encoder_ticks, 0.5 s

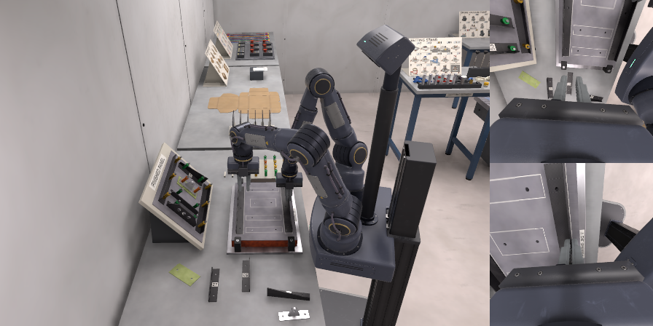R joints -44 36 -27 135 -9 20 104, 295 -113 928, -1 0 -100, -97 -26 1, 2. L joints -5 20 22 98 -27 74 -39, 422 126 1133, 0 0 -100, -97 -26 0, 17. Torso joints 591. Base. Camera 78 1213 1966, 25 -80 -54, -96 -28 -3
1546,2459,1739,3582,1944,2276,3234,2,1994,2277,2296,3168,1745,2887,1602,17,591,0,0,2048

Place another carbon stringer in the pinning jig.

1557,2477,1744,3582,1947,2255,3231,0,1994,2277,2296,3168,1745,2887,1602,17,591,0,0,2048
